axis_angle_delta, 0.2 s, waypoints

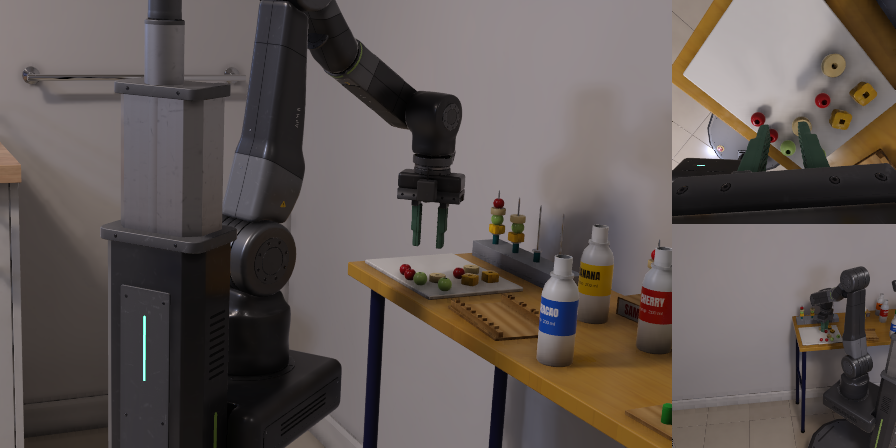R 399 -177 896, 0 0 -100, 14 -99 0, 31. Base. Camera -1405 -838 1352, 88 41 -22, 43 -90 4

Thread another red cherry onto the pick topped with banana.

position: -2.1 1.0 -1.1; rotation: 0.02 0.04 1.00 7.0
base: 0.0 0.0 0.0
